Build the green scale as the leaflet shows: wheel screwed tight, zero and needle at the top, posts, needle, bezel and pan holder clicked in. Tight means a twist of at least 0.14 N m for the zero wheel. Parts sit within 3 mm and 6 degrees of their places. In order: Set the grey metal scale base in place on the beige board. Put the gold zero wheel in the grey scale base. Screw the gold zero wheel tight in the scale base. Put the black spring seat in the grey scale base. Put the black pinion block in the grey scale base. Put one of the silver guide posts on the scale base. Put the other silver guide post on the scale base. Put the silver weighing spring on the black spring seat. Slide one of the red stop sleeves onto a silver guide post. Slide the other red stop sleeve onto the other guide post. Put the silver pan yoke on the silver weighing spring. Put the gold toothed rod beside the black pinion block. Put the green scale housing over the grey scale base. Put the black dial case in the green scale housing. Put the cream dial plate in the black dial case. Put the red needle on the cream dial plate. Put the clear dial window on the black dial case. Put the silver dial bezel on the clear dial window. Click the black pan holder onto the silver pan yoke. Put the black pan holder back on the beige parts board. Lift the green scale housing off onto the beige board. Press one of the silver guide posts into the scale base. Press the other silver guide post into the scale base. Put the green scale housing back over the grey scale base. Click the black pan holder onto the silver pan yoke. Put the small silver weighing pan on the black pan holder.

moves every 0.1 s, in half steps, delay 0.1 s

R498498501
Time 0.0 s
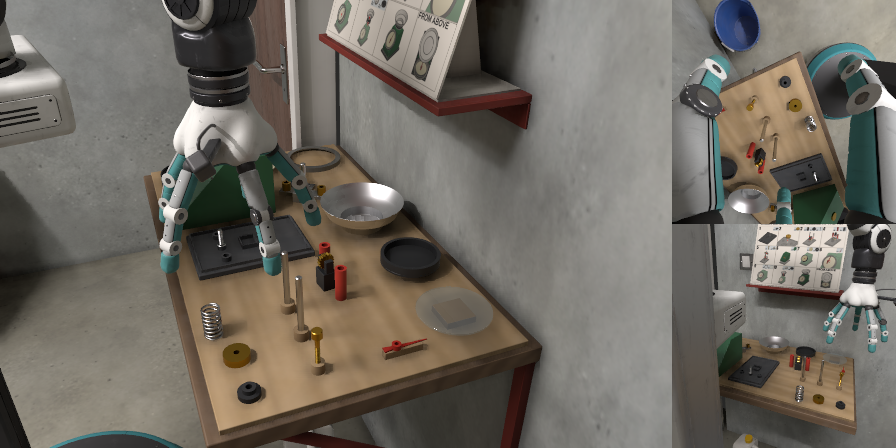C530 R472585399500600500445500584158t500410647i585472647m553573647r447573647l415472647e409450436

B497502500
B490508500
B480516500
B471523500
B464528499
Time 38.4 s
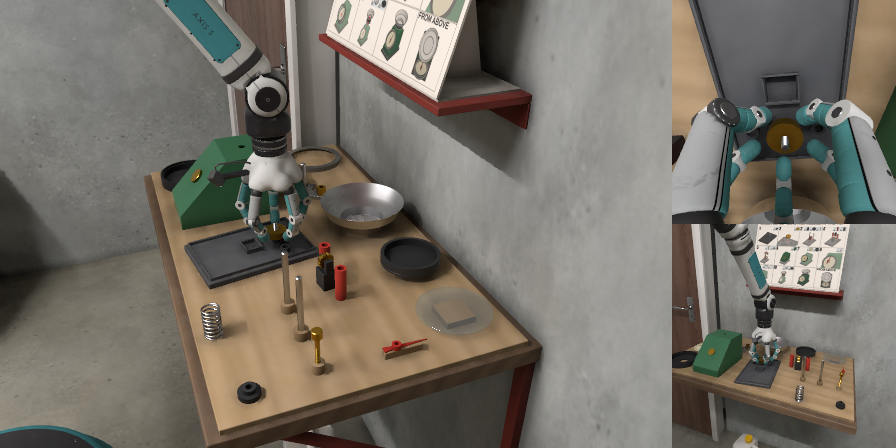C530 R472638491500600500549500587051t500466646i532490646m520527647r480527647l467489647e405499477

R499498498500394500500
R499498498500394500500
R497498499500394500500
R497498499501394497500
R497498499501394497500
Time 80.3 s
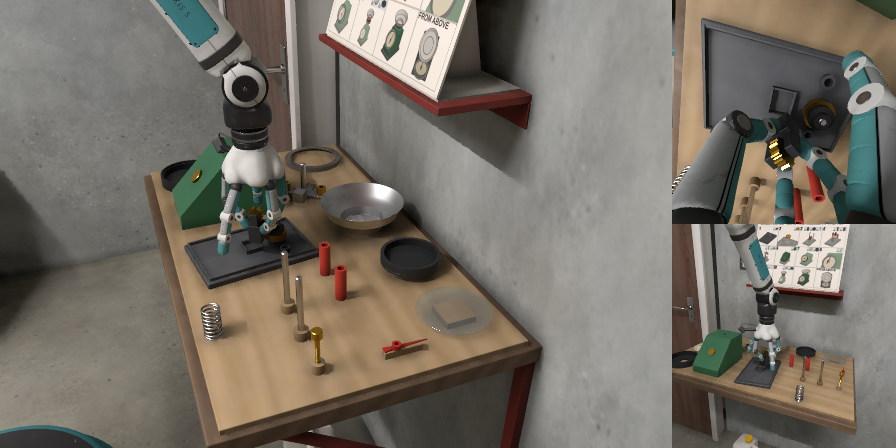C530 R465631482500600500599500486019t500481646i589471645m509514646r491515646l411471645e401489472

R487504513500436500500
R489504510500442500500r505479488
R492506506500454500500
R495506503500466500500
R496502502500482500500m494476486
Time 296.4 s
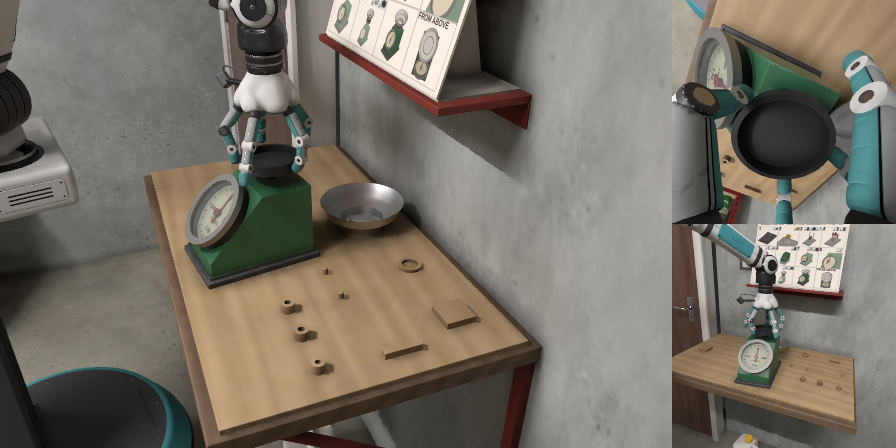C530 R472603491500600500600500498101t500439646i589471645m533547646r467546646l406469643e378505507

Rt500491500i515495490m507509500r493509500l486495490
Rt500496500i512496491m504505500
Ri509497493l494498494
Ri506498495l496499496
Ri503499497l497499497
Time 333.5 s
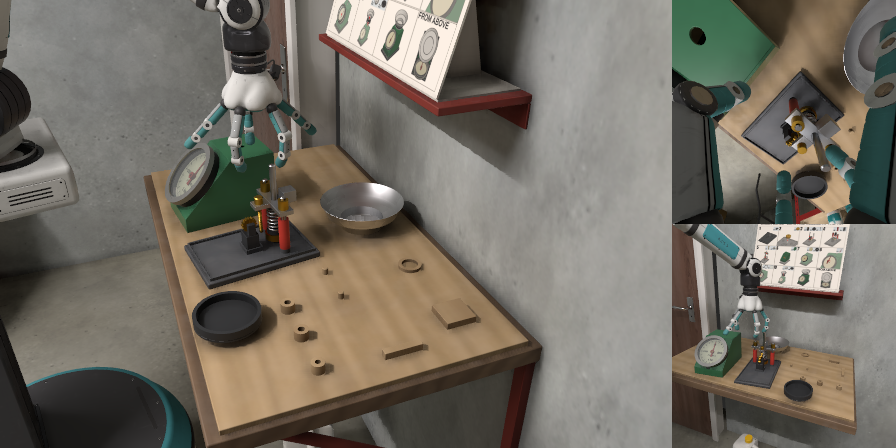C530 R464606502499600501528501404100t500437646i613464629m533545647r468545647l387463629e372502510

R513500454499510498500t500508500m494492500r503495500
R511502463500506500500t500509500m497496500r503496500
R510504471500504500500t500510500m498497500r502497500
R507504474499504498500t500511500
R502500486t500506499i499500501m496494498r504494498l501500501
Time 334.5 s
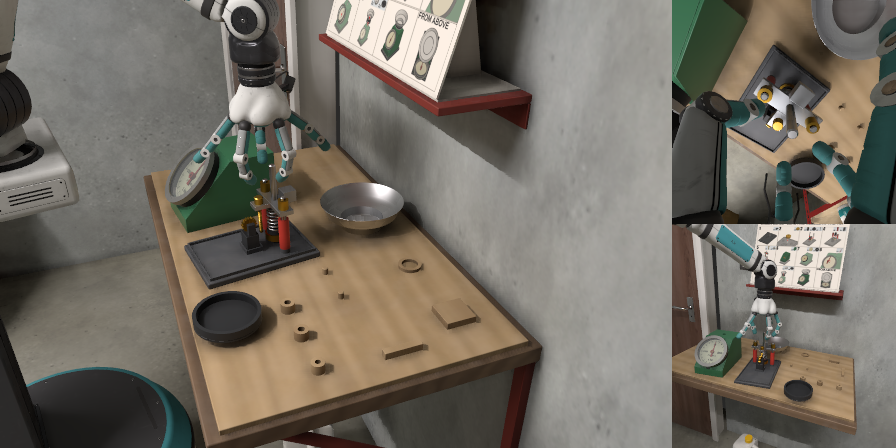C530 R469607489500600501518501402066t500458646i612464629m524533646r476533646l390464632e377504506

R498530496495498498500
R499530498
R497522499t500499500
R497514499499500498500
R497508499
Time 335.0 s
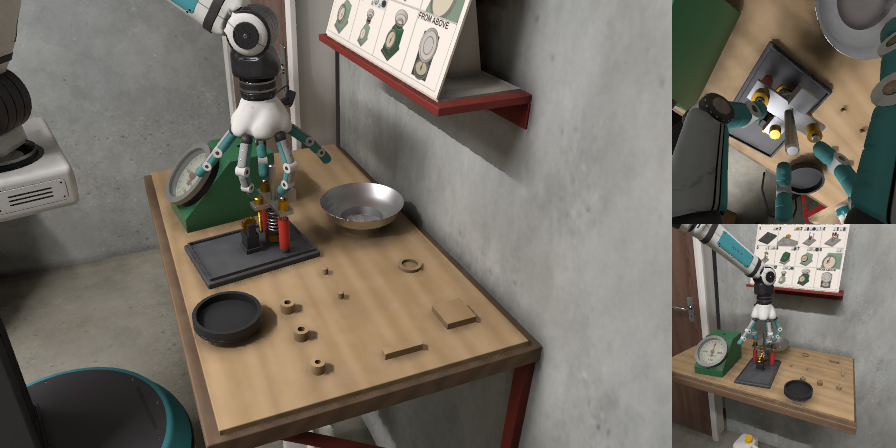C530 R469614488501600498519498402067t500459647i613464629m525534646r475534646l390465632e379505506

Ri500500501
hold
hold
R499504498500500500500
R499504498501500502500
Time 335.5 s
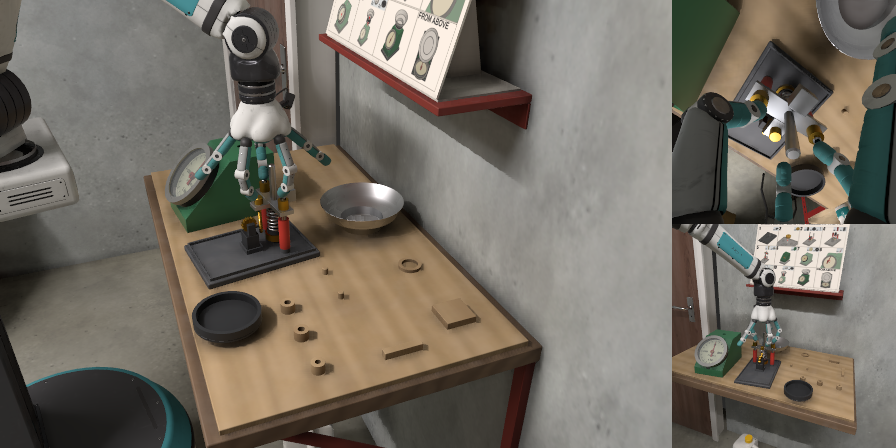C530 R469614488501600498519498402067t500458646i613464629m525534646r475534646l390465632e379505506

R499506498504500503500
R499506498504500503500
hold
R500504500501500502500m501501501
hold
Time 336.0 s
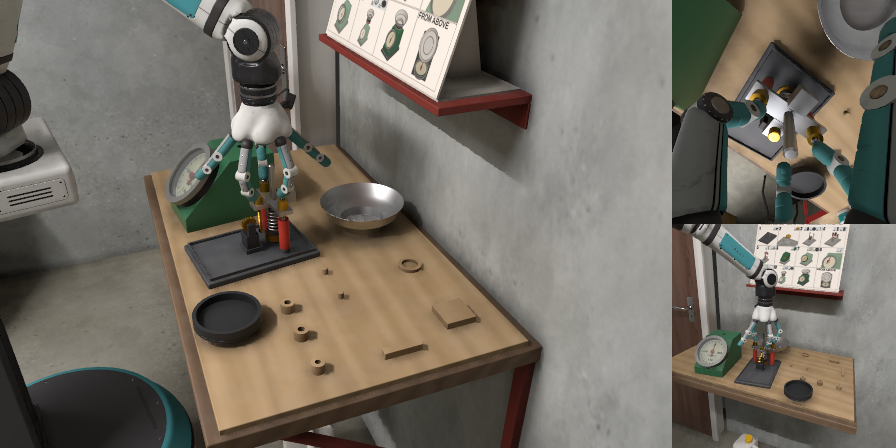C530 R469615488500600501519501402067t500458647i613464630m524533646r475534646l390465632e380506505

hold
Rm503502502
R498494501e504490498
R498478501m503503502e504474498
R497462499m502501501e502460499
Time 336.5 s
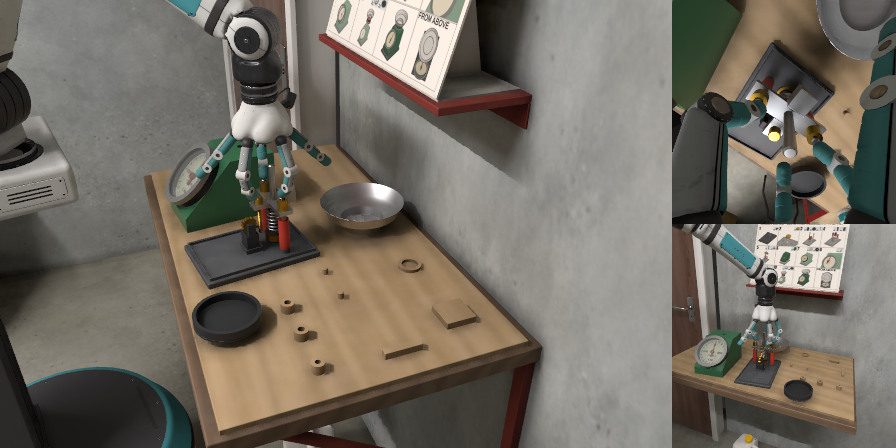C530 R469614488500600501519501402068t500458647i613464630m524534647r475534646l390465632e380505505

R497452499i500500499m500500499e498456501
R497452499m499499499e498458501
R498464501e502462499
R497482499i504498496e502478499
Ri504498496
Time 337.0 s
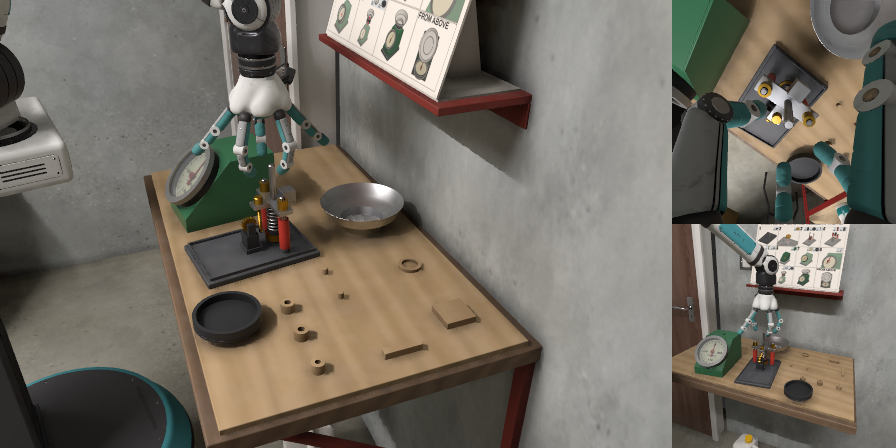C530 R469603488499600501519501402068t500458647i609465633m525534647r475534646l390465632e380494505

hold
Ri501500499
hold
R498496501t500499500m501501500r499501500
R495494512500498500500t500495500m503504500r497504500
R489492528500496500500t500492500m505507500r495507500
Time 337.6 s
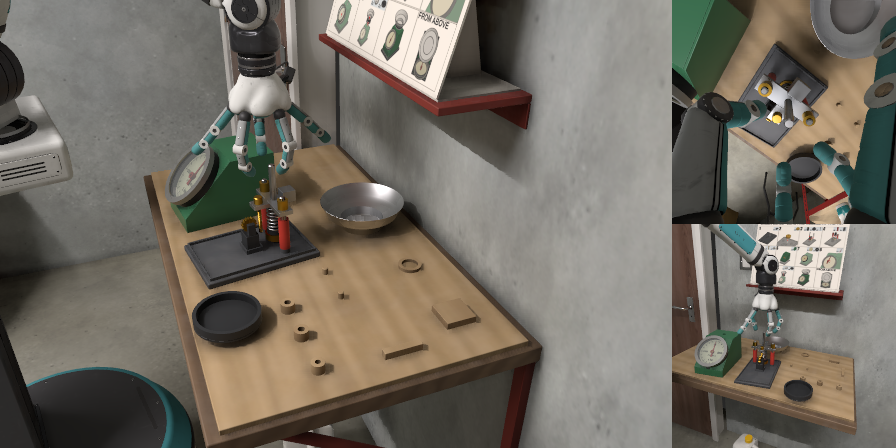C530 R469603488499600501519501402068t500458647i613463629m525534647r475534646l390465632e381494505

R485490538499492498500t500490500m506508500r494509500
R482490545499490498500t500489500m506509500r494509500
R479494553500488500500t500489500m507509500r493509500
R476496561500486500500t500489500m507510500r493510500
R473500562500484500500t500489500m507510500r493510500
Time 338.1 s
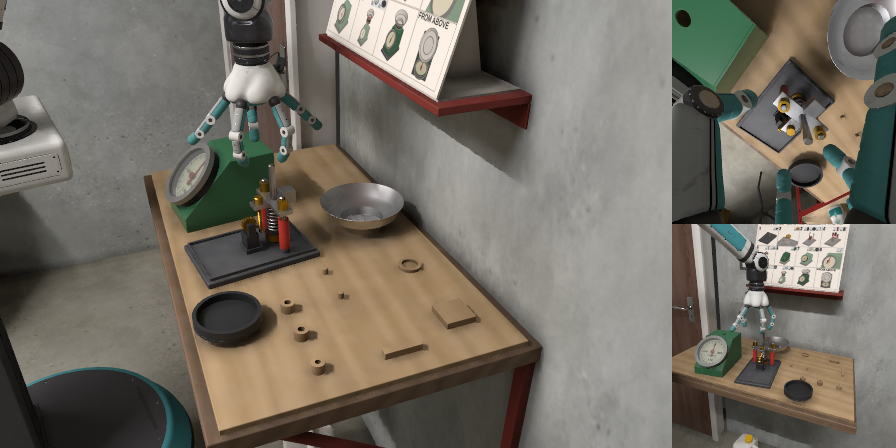C530 R465601499500600501527501404096t500443647i613463629m533545647r467545647l390465632e376491509

R470506562500484500500t500489500m507510500r493510500
R469508560502484499500t500489500m507510500r493510500
R467510559502484499500t500488500m507510500r493509500
R467512559500488500500t500487500m507509500r493509500
R468512556501492502500t500489500m507509500r493509500
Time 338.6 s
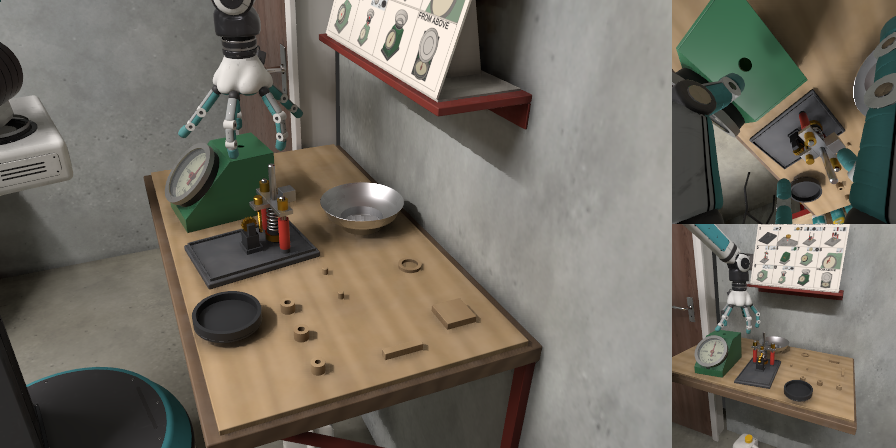C530 R458603516500600500541500409132t500426647i613463629m544560647r456560647l390465632e370489513

R471512550501494502500t500489500m506509500r493509500
R477510543500494500500m505507500r495507500
R481510534t500496500
R484510526502496499500m501501500
R490508516
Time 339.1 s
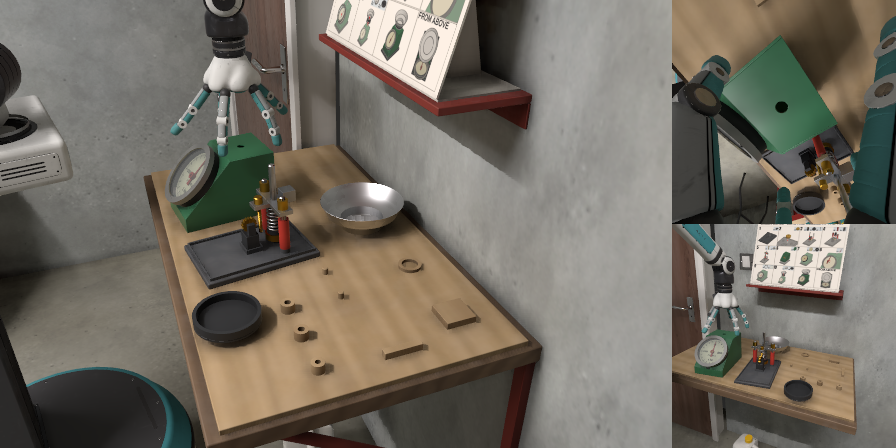C530 R451607529500600499547500412158t500410647i613463629m553573647r447573647l390465632e367488516

hold
hold
hold
hold
R499516498
R499534498500502500500
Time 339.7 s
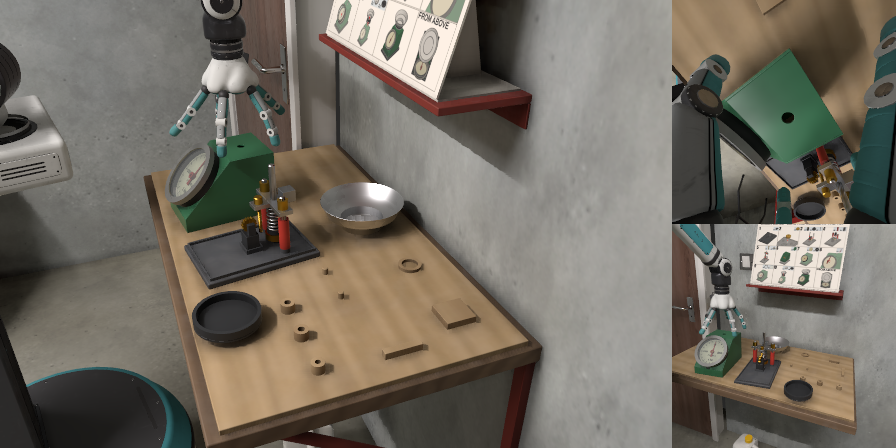C530 R450608532500600500548500412158t500410647i613463629m553573647r447573647l390465632e367488517

R499542498
R499540498
R499538498500500500500
R496530497
R496516497
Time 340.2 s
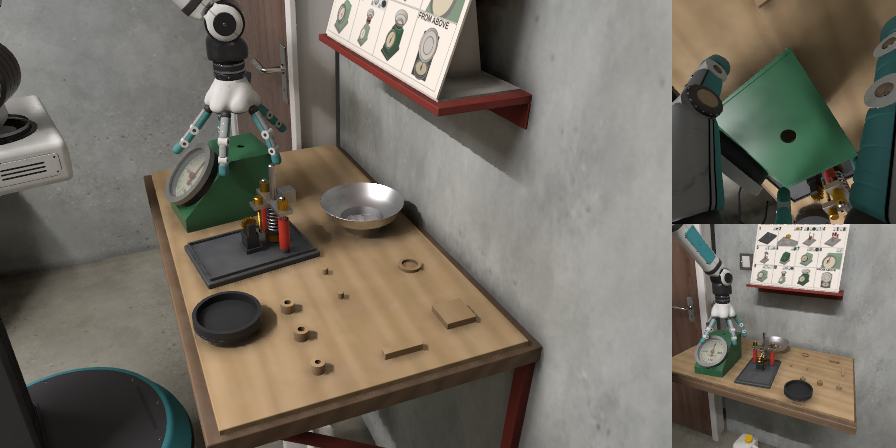C530 R450618531500600500547500412158t500410647i613463629m553573647r447573647l390465632e373490518

R499504498
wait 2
Rt500502500m499499500r501499500l497499497
Rt500505500m497496500r503496500
Rt500508500m495493500r505493500
Rt500510500m494492500r506492500
Rt500510499m494492499r506492499
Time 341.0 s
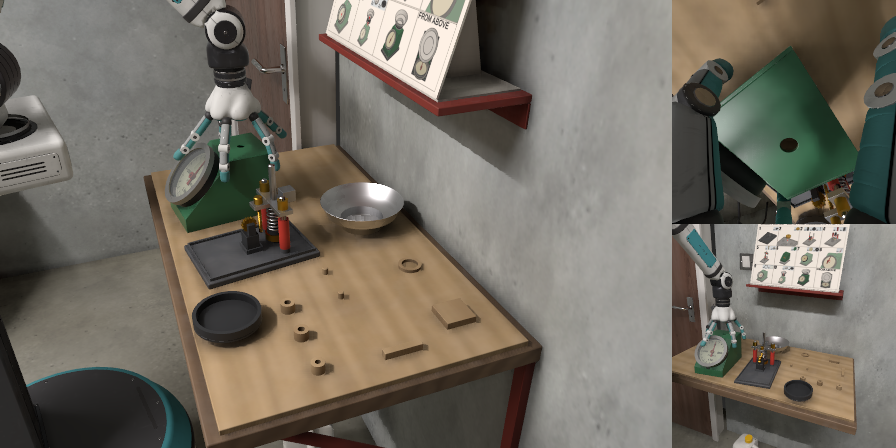C530 R450621531500600500547500412153t500415647i613463629m550568647r450568647l390465632e375491518

Rt500507499m494492499r506492499
Rt500506500m495493500r505493500
Rt500499502i499500501m498497501r502497501l498499498
Rt500513503i496501504m493489502r507488502l500499500
Rt500526502i494502505m487480502r514479502l503501503
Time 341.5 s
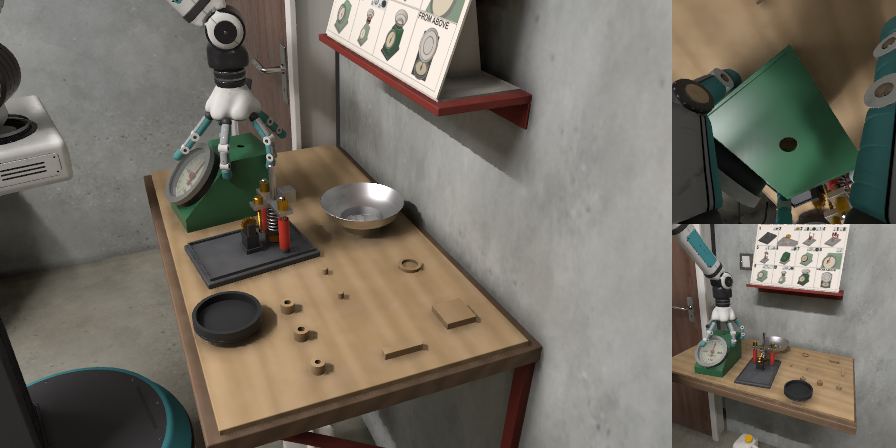C530 R450621531500600500547500412134t500423647i613463629m543560646r456561646l390464632e375491518

Rt500530500i494502506m485477500r515477500l506502505
Rt500532499i494502505m484474499r516474499l507503506
Rt500533498i494502505r514473498l507502505
Rt500532498i494502505m486473498l505502504
Rt500531498i494502504m487473498r513472498l504501503
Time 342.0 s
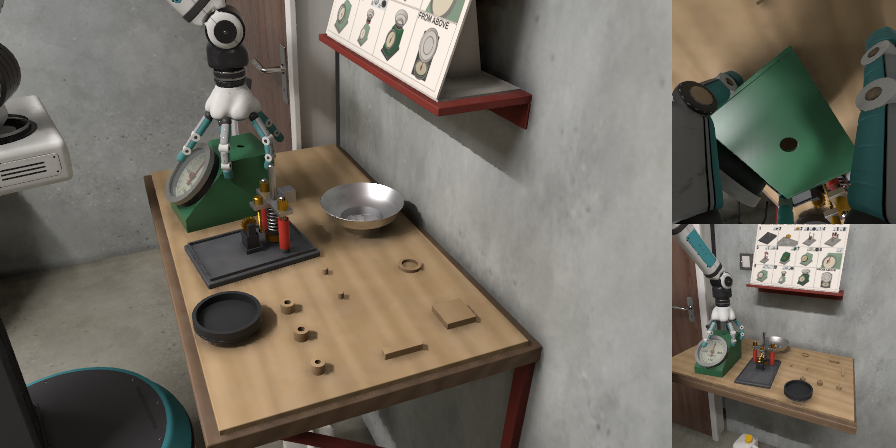C530 R450621531500600500547500412129t500426648i605466636m540559647r460560647l397467637e374491518

Ri497501502r512472499l504501503
Rt500531499m489473499r511472499l501500501
Rt500530499i497501502m490474499r510473499
Rt500529500m491475499r509474499
Rt500528500i505498496l495498496
Ri505498496
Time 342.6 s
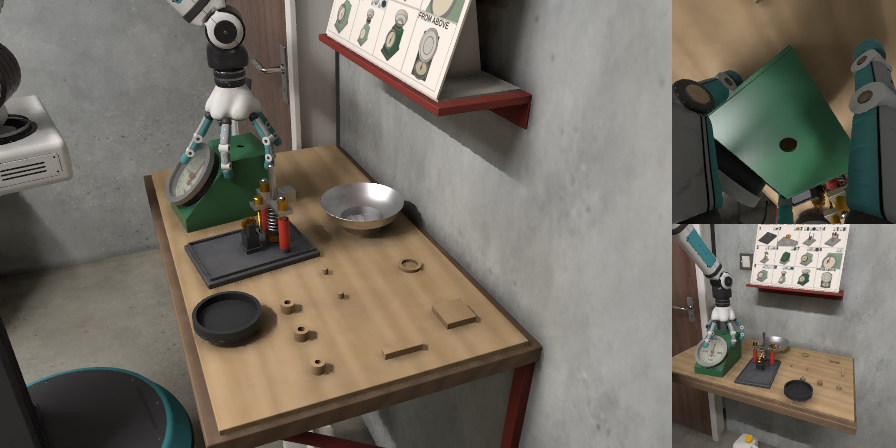C530 R450621531500600499547499412129t500425647i598468641m540559647r459559647l401468641e375491518

Ri505498496m491475499l495498496
Ri505498495l494498496
Ri506498494
Ri507498494l495499496
Ri507498494l495499495
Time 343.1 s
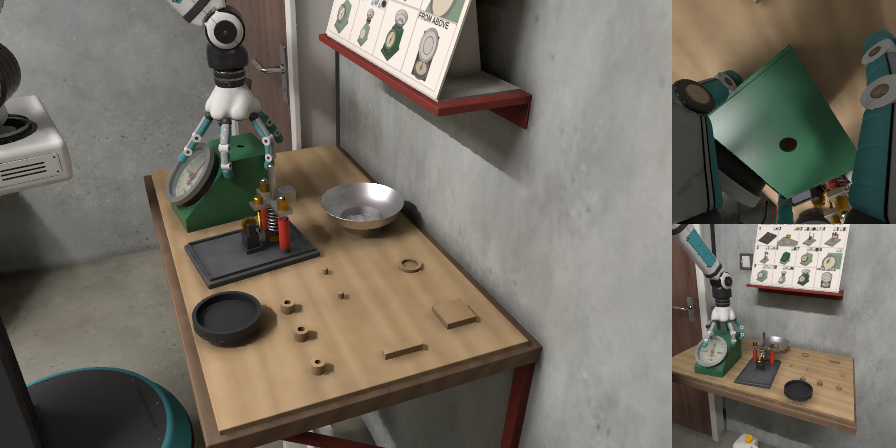C530 R450621531500600499547499412129t500425647i605466635m540559647r459559647l396466637e375491518

Rl495499495
hold
hold
R499490498499500503500
R499482498498500505500
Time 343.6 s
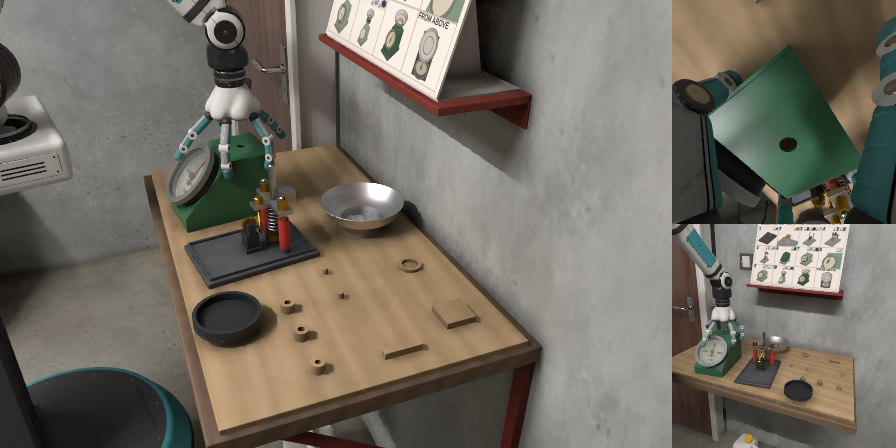C530 R450621531500600499547499412129t500425647i611464630m540559647r459559647l391465632e375491518

R501470497498500505500
R501458497498500505500
R502436495
R502422495499500503500
R501418493
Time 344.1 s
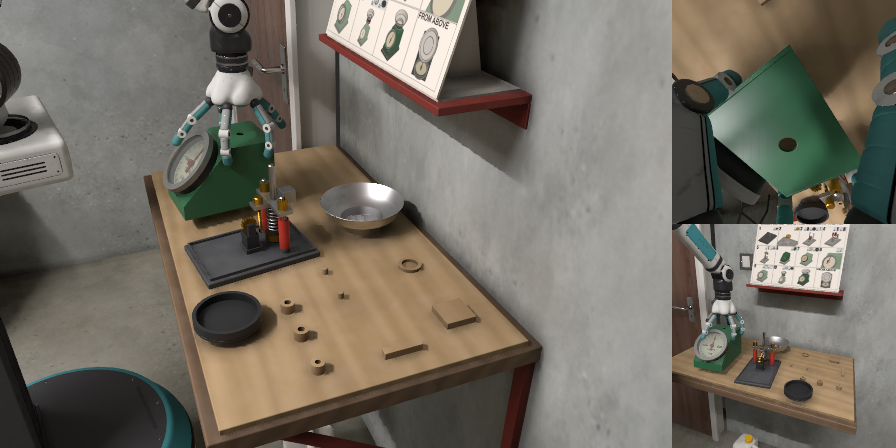C530 R451612531497600498547499412129t500424647i611464629m540558647r460558647l390465631e371490518

R504418489
R507418479
R511418468
R514424455
R515430446
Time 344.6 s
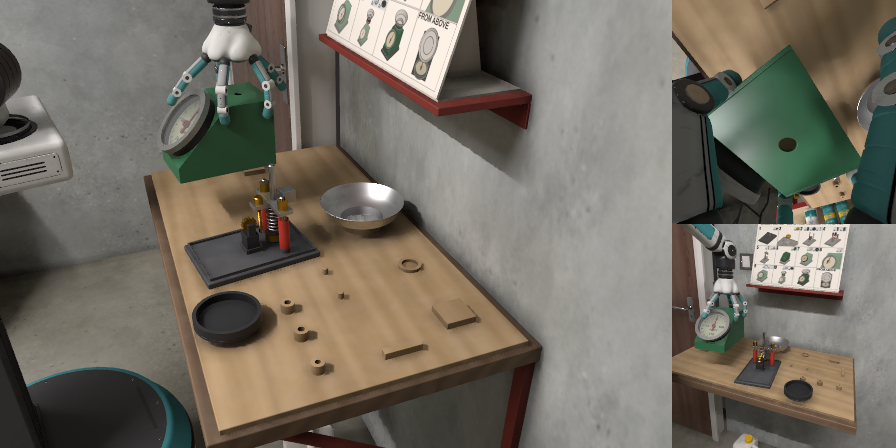C530 R452590526497600498547499412129t500424647i611464629m540558647r460558647l390465631e362487515

R519438439
R524444435
R528460430
R533476426
R535490427
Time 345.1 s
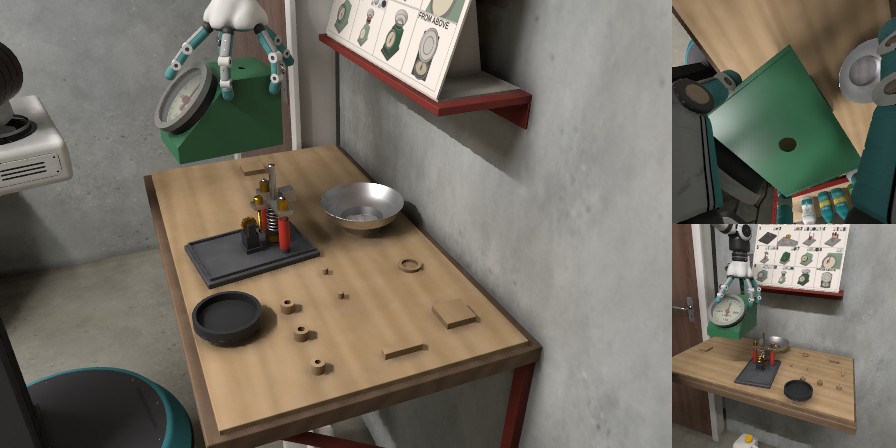C530 R458575510497600498547500412129t500424647i611464629m540558647r460558647l390465631e362487512

R536496429
R533500435
R528500444
R523498455
R515496468
